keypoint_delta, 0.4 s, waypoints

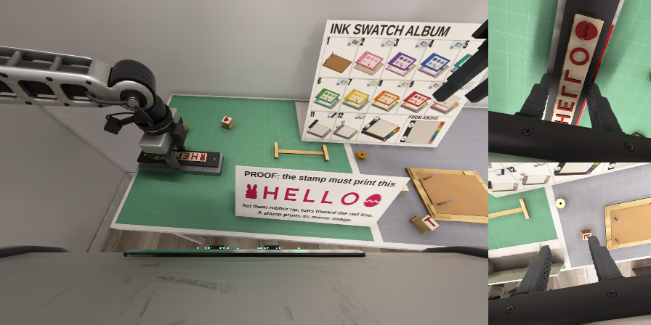R 373 177 246, 0 100 0, 100 0 -3, 47. L -180 373 246, 0 100 1, 7 -1 100, 45. Base. Head 0 59. Camera 418, 0 86 52, 100 0 0

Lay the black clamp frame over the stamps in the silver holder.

L500506500499499490501499510 B500500500
